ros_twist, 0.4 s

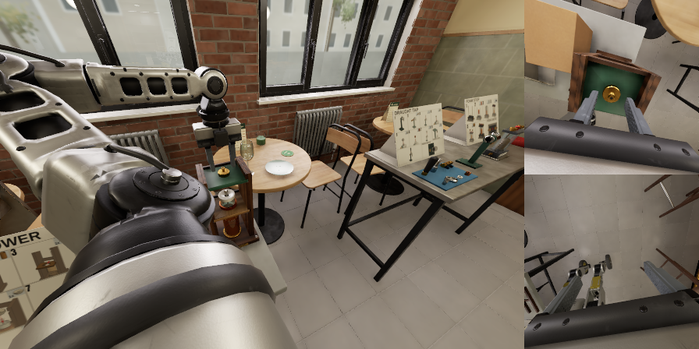R 325 -302 326, 0 0 -100, 0 -100 0, 110. L 198 502 322, 0 0 -100, 100 -9 0, 48. Base. Head 60 35. Camera 84 76 589, 41 71 -58, 87 -50 0

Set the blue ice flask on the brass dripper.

right_twist: {linear: {x: 0.000, y: 0.000, z: 0.000}, angular: {x: 0.00, y: 0.00, z: 0.00}}
right_gripper: {position: 0.110}
left_twist: {linear: {x: -0.003, y: -0.002, z: 0.165}, angular: {x: 0.00, y: 0.00, z: 0.00}}
left_gripper: {position: 0.080}
cmd_vel: {linear: {x: 0.000, y: 0.000}, angular: {z: 0.000}}
head: {pan: 0.00, tilt: 0.00}
